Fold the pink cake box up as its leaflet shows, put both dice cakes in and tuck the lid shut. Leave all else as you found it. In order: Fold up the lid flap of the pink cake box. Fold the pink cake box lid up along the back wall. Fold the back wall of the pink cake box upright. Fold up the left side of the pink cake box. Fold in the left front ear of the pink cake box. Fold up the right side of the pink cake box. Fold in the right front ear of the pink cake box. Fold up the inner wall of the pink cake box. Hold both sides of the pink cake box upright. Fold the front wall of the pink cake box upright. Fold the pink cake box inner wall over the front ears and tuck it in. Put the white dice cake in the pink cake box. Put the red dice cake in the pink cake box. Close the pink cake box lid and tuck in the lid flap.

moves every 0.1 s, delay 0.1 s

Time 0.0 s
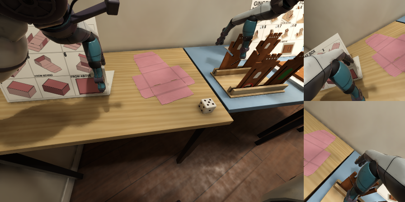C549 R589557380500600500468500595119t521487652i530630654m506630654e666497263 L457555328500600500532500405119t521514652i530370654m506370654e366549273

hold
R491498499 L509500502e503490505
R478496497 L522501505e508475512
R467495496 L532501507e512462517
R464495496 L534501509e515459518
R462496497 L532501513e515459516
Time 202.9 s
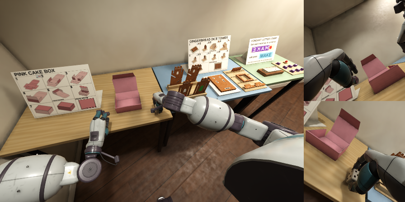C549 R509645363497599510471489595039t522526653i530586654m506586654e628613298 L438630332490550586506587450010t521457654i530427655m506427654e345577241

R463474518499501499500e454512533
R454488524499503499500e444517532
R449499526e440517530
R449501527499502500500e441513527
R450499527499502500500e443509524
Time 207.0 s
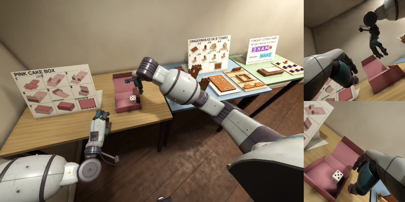C549 R480623386498600506461493592055t521520653i530595655m506595654e592614325 L438630332490550586506587450010t521457654i530427655m506427654e345577241

R537477526499484496500
R532479536499483495500
R528481542500483494500
R526483543500483494500
R525483541501483494500
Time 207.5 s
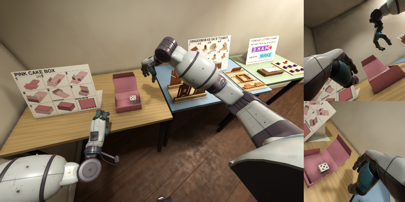C549 R497612401505600507436498577055t521520653i530595655m506595654e606600328 L438630332490550586506587450010t521457654i530427655m506427654e345577241

R525482541501483494500
R525482542501483494500
R525482543501483494500
R523484539501485495500
R514489525501490497500
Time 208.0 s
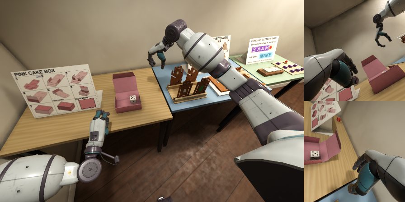C549 R510604423513599510416505554055t521520653i530595655m506595654e606588335 L438630332490550586506587450010t521457654i530427655m506427654e345577241

R505496510
hold
hold
hold
hold
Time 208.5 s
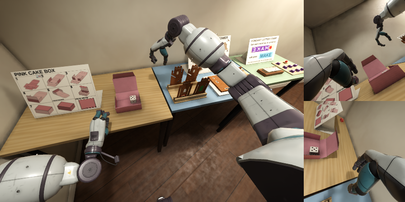C549 R512602427514598512413507549055t521520653i530595655m506595654e604585338 L438630332490550586506587450010t521457654i530427655m506427654e345577241

Re502496500
Re508486502
Re514476503
Re516472503
Re515471502
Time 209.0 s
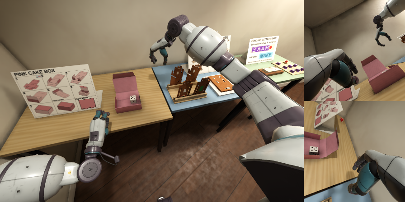C549 R512602427515598512413507549055t521520653i530595655m506595654e607580338 L438630332490550586506587450010t521457654i530427655m506427654e345577241

Re513470502
Re512471502
Re510472502
Re509473501
Re508472501
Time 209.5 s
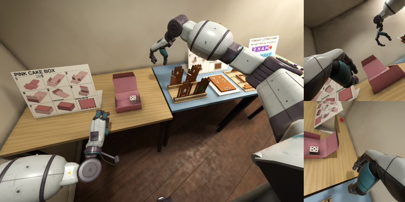C549 R512602427515598512413507549055t521520653i530595655m506595654e613566339 L438630332490550586506587450010t521457654i530427655m506427654e345577241

Re506472501
Re505473501
Re504473501
Re503474501
Re502474501
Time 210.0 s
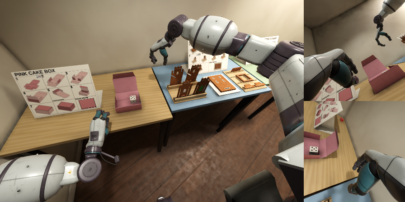C549 R512602427515598512413507549055t521520653i530595655m506595654e616552340 L438631332490550586506587450010t521457654i530427655m506427654e345577241

Re501473501
Re500473501
Re499474501
Re499474500
Re498475500
